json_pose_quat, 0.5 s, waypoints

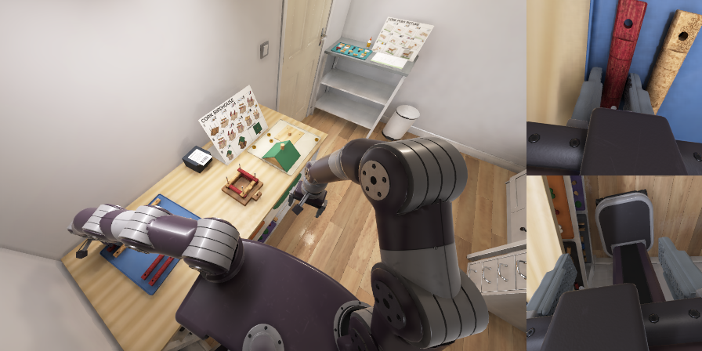R 348 34 251, 0 0 -100, 0 -100 0, 94. L -59 738 18, 0 10 -100, -5 -99 -10, 28. Base. Head 26 55. Camera 5 36 889, 52 25 -82, 44 -90 0
{"right": {"position": [0.348, 0.034, 0.251], "rotation": [0.001, 1.000, 0.000, 0.000], "gripper": 0.094}, "left": {"position": [-0.059, 0.738, 0.018], "rotation": [0.049, -0.998, 0.026, -0.001], "gripper": 0.028}, "base": [0.000, 0.000, 0.000], "head": [0.458, 0.954]}

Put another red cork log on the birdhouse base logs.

{"left": {"rotation": [0.048, -0.999, 0.026, -0.001], "gripper": 0.018}}
